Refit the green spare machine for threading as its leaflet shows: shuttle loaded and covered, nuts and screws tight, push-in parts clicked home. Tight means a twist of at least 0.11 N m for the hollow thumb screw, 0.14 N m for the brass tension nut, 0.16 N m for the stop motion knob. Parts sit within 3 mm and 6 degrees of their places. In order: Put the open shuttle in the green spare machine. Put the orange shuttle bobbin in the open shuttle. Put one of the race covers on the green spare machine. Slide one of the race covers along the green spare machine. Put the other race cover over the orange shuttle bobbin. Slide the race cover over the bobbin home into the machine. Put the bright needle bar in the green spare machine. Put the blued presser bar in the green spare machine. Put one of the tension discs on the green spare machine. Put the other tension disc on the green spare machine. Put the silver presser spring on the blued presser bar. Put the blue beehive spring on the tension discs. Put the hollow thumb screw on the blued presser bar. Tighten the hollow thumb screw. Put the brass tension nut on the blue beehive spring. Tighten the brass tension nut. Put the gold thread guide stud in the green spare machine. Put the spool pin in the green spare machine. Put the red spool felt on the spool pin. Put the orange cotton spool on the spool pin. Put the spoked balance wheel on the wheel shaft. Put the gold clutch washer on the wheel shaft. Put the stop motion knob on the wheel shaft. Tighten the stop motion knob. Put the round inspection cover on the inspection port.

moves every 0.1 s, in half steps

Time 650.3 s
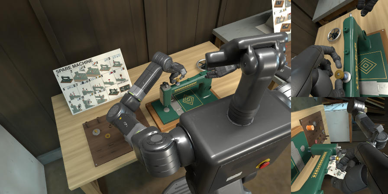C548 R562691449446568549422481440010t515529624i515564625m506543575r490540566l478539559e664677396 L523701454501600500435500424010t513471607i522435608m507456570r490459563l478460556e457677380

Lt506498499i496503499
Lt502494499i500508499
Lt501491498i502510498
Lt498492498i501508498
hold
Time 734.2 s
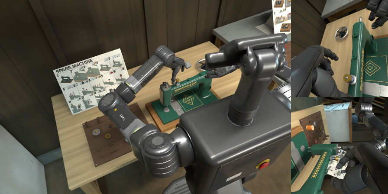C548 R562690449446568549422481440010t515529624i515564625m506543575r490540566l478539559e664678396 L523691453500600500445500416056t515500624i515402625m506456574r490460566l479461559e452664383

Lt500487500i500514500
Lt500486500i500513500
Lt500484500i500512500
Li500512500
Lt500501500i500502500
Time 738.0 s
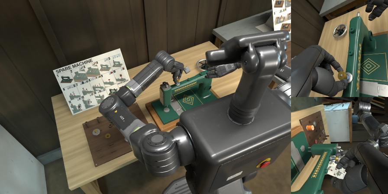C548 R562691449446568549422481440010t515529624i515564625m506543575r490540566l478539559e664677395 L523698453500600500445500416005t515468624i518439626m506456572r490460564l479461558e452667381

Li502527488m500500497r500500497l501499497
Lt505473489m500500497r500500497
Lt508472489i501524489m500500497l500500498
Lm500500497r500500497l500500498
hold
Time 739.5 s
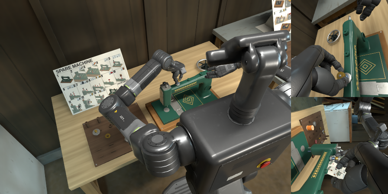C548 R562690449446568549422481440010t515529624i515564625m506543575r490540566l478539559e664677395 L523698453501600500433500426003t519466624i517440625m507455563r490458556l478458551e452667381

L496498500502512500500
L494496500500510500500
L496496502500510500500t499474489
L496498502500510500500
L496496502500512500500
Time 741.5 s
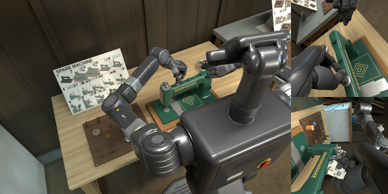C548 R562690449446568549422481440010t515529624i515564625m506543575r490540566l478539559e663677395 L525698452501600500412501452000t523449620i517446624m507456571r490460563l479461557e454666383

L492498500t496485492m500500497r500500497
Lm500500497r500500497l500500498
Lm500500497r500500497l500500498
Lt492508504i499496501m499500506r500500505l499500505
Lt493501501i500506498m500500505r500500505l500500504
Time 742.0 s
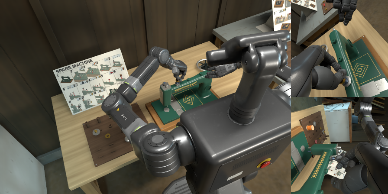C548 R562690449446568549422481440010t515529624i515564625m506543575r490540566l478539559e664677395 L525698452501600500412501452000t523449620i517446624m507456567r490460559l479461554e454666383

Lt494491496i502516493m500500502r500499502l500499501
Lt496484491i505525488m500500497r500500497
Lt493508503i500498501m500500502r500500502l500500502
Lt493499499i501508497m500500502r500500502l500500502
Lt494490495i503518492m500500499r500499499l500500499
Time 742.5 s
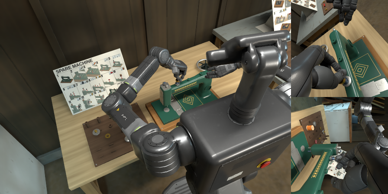C548 R562690449446568549422481440010t515529624i515564625m506543575r490540566l478539559e664677395 L525697452501600500412501452000t523449621i516444625m506456573r490460565l479461559e454666383

Lt492508504i500500501m500500502r500500502l500500501
Lt493505502i500503499m500500502r500500502
Lt493495498i500515494m499500500r499500500l501500500
Lt495484491i504527487m500500497r500500497l500500497
Lt495482490i505526487r500500497l501500497
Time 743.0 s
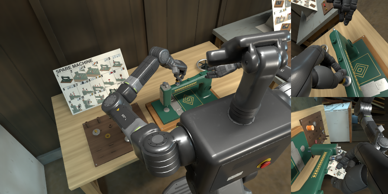C548 R562690449446568549422481440010t515529624i515564625m506543575r490540566l478539559e664677395 L525697452501600500412501452000t523448621i516446625m506456571r490460563l479461557e454666383

Lm500500497r500500497l500500498
Lt495483491m500500497r500500497l501499498
Lt495484491m500500497l500500498
Lm500500497r500500497l500499498
Lm500500497l500500498
Lm500500497r500499497l500499498
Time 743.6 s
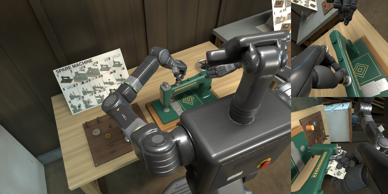C548 R562690449446568549422481440010t515529624i515564625m506543575r490540566l478539559e664677395 L525697452501600500412501452000t524448620i516446625m506456566r490460559l479460553e454666383

Lm500500497l500499498
Lt495482490i505527486
L498496494m500499498r499499499l500499499
L500492492
L500484494r500499499
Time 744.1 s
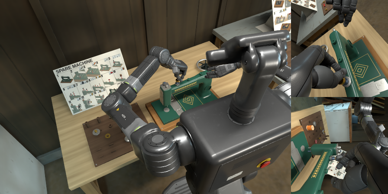C548 R562690449446568549422481440010t515529624i515564625m506543575r490540566l478539559e664677395 L525697452501600500412500452000t524448621i517447624m506455563r490458556l478458551e454666383

L498478496t495481489i505526486r500498499
L498474498t495482490
L498478498500494500500t497484491i505522488r500499500
L496486500500482500500t494498498i502510495m500500502r500502502l501501502
L494494498500472500500t490518503i499491500m500501507r500501505l501501503
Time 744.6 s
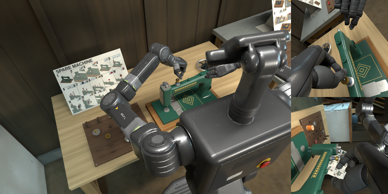C548 R562691449446568549422481440010t515529624i515564625m506543575r490540566l478539559e664677395 L525692452500600500417500444000t525450621i517448624m506455564r490458557l479459552e454663384

L492496498500468500500t490521504i498482502r500502509l500502505
L492496498502466500500t490525504i498483502
L492496498502466500500i499489501m500500502
L492496498500466500500t499509500m500500502r500500502l500500502
L492496498500466500500m500500502
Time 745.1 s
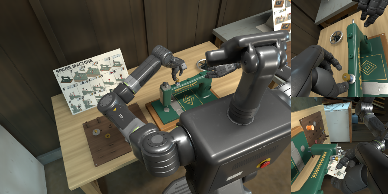C548 R562690449446568549422481440010t515529624i515564625m506543575r490540566l478539559e664677395 L523692452501600500437500422017t515476625i515430625m506456571r490459566l478460557e451664382

L492496500500470500500m500500502l500500502
Lm500500502
Lm500500502l501501502
hold
Lm500500501
Li500499500m500500501
Lt500506502i501492502m499499507
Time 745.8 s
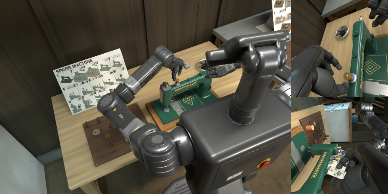C548 R562691449446568549422481440010t515529624i515564625m506543575r490540566l478539559e664677395 L522692453501600500446500416018t515476624i515430625m507456574r490459566l479461560e451664382

Lt500518502i500480502m498490531
Lt500526500i504472500m497463547
Lt500529497i506477498m500441541
Li506484497m501448521
Li505492498m502473503
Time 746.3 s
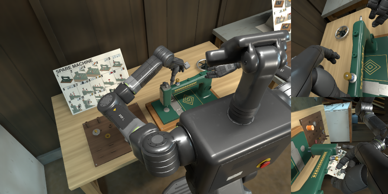C548 R562690449446568549422481440010t515529624i515564625m506543575r490540566l478539559e664677395 L522692453500600500445500416096t515510624i521396625m505399626r490459566l479461560e451664382

Lm501490500
hold
Lm501497500
Lt500492501i500504501m501505500
Lt500486501i500509501m500511499
Lt500485501i500512501m500512500
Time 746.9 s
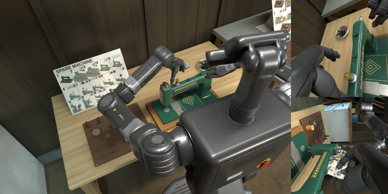C548 R562690449446568549422481440010t515529624i515564625m506543575r490540566l478539559e664677395 L522692453501600500445500416090t515505624i523399625m506399625r490459566l479461560e451664382

Lt500488500i500512500m500512500
Lt500487500i500511500m500512500
Lt500486500i500511500m500512500
Lt500485500i500511500m500512500
Lt500489500i500511500m500512500
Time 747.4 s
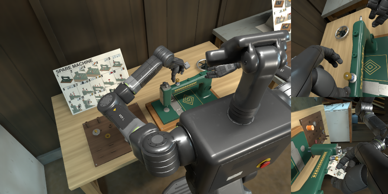C548 R562690449446568549422481440010t515529624i515564625m506543575r490540566l478539559e664677395 L522692453501600500445500416050t515484624i523418626m506418625r490459566l479461560e451664382

Lt500492500i500512500m500512500
Lt500499500i500510500m500505500
Lt500498500i500506500m500505500
Lt500497499i500502499
Lt500501500i500501500m500501500
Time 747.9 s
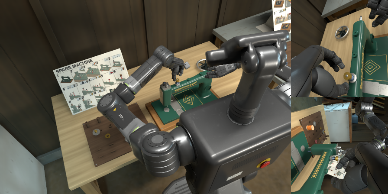C548 R562690449446568549422481440010t515529624i515564625m506543575r490540566l478539559e664677395 L522692453501600500445500416031t515476624i523431625m506430625r490459566l479461560e451664382

Lt500499500i500502500m500501500
L498500496t500493499i500505500m500504499r500500498l500499498
L498506496t500501500i501500500m500501500r500501500l500499500
L498512496t500501500i500499500
L498516496r500500501l500500501
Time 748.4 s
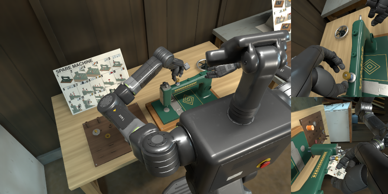C548 R562690449446568549422481440010t515529624i515564625m506543575r490540566l478539559e664677395 L522693453501600500445500416026t515474624i524433625m506432625r490460565l479460559e451665381

L498514496i500499500
L500508498
L500502498
hold
hold
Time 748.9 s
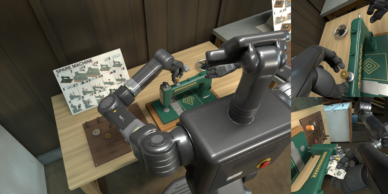C548 R562690449446568549422481440010t515529624i515564625m506543575r490540566l478539559e664677395 L522695453500600500445500416029t515476624i524431625m506431625r490460566l479460560e451666381

L502502498
L506506498
L506512498
L502512500
L498508500
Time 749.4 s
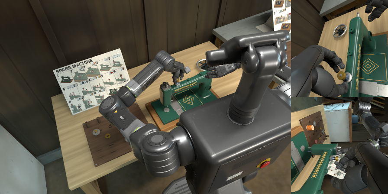C548 R562691449446568549422481440010t515529624i515564625m506543575r490540566l478539559e664677395 L523698453501600500445500416029t515476624i524431625m506431625r490460566l479460560e452667381

hold
hold
Lt500498500i500503500m500503500
Lt500496500i500505500m500505500
Lt500496500i500505500m500505500
Lt500496500i500505500m500505500
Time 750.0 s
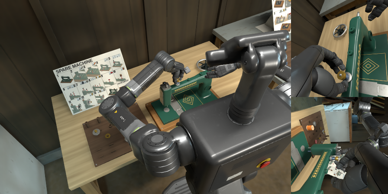C548 R562690449446568549422481440010t515529624i515564625m506543575r490540566l478539559e664677395 L523698453501600500445500416021t515472624i524436625m506436625r490460566l479460560e452667381

Lt500496500i500505500m500505500
Li500505500m500505500
Lt500497500i500506500m500501500
Lt500496500i500500499
Lt500497499i499502499m500503499
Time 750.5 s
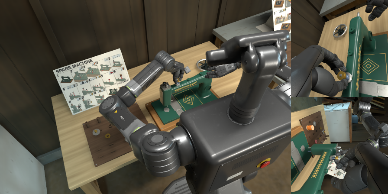C548 R562691449446568549422481440010t515529624i515564625m506543575r490540566l478539559e664677395 L523698453501600500445500416014t515469625i524440626m506438626r490460566l479460560e452667381

Lt500493498i499504498m500506498r500500498l500500498
Lt500495498r500500497
Ll501500497
Lr500500497
Lt500494499r500500497l501500498
Ll500500498
Lr500500497l500500498
Ll500500498
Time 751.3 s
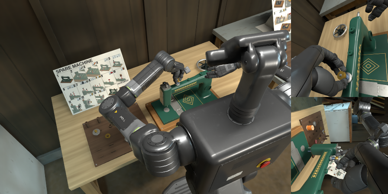C548 R562691449446568549422481440010t515529624i515564625m506543575r490540566l478539559e664677395 L523698453501600500445500416013t515468624i524440625m507440626r490460560l479460555e452667381

Lr500499497l500499498
Lt501493498i499505499l500499498
Lt501490497i498506498m499506497
Lt501484494i498509497m499509496r499499499l500499499
Lt502481493i498511496m499511495l500499499
Lt502480493i498512496m500512495r499499499
Lr500499499
Ll500500499
Lr500499499
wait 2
L500496496500504502500e498490502
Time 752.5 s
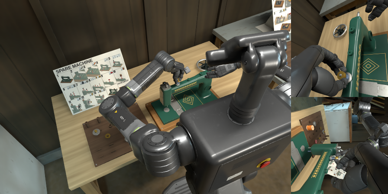C548 R562691449446568549422481440010t515529624i515564625m506543575r490540566l478539559e664677395 L523698453501600500445500416010t516467624i524442625m506441625r490457556l478458551e452667381

L500498496500508500500
L498498496500510500500t501480492
L498498496500512500500
L498496496500512500500
L500496496500512500500
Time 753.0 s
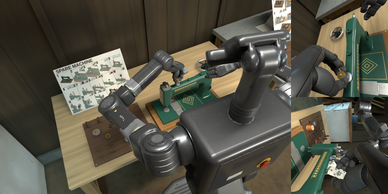C548 R562691449446568549422481440010t515529624i515564625m506543575r490540566l478539559e664676395 L523698453500600500438500421010t517467624i524442625m506441626r490457556l478458551e451666381

L498498496500512500500
L498498496500512500500
L498498496500510500500
L498498496500510500500t498480493
L498498496500512500500
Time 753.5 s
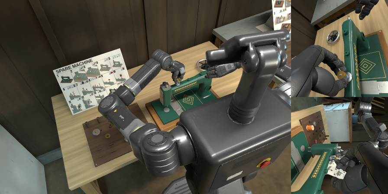C548 R562691449446568549422481440010t515529624i515564625m506543575r490540566l478539559e664676395 L523698453500600500431500427010t517466624i525441626m506441625r490457556l478458551e451666381

L498498494500512500500
L500498494500512500500
L500498496500512500500
L500498496500512500500
L500498496500512500500
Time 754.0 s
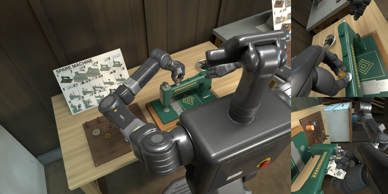C548 R562691449446568549422481440010t515529624i515564625m506543575r490540566l478539559e664676395 L523698453500600500424500435010t517466624i524441626m506441626r490457556l478458551e452666381

L500498496500512500500
L500498496500512500500
L500498494500512500500t497480493
L500498494500512500500
L500498496500512500500
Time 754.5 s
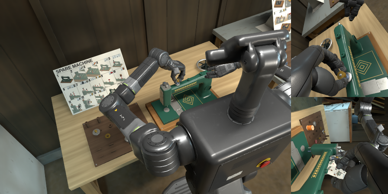C548 R562691449446568549422481440010t515529624i515564625m506543575r490540566l478539559e664676395 L523698453500600500418500443010t517467624i524441625m506441626r490457556l478458551e452665382

L500498496500510500500
L498498496500508500500
L498498496500506500500
L500498496500504500500
L500498496500504500500
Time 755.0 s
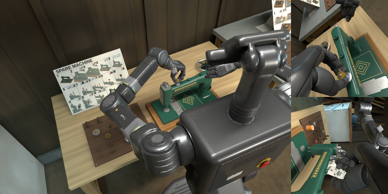C548 R562691449446568549422481440010t515529624i515564625m506543575r490540566l478539559e664676395 L523698453500600500415500448011t517467624i524442625m506441626r490457556l478458551e453665382

L500498496500504500500t497479492
L500498496500506500500
L500498496500508500500
L500498496500510500500
L500498496500512500500
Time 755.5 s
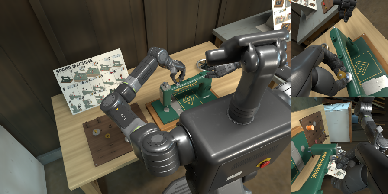C548 R562691449446568549422481440010t515529624i515564625m506543575r490540566l478539559e664676395 L523698453500600500412500453010t514467624i524442625m506441625r490457556l478458551e454665383

L500498494500512500500
L498498494500512500500
L498498496500512500500
L498498496500512500500
L498498496500510500500
